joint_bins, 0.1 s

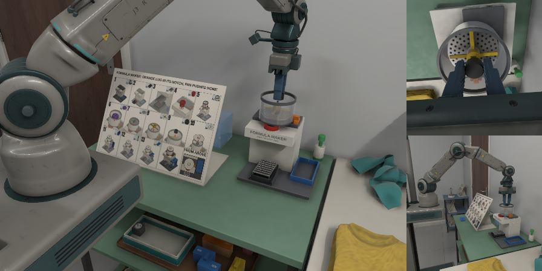R joints 43 47 25 76 -21 61 -105, 601 -293 256, 0 0 -100, 100 0 0, 25. Torso joints 614. Base. Camera -264 -489 582, 79 40 -47, 45 -89 0

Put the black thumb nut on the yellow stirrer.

128 128 128 129 128 127 128 45 128 128 128 128
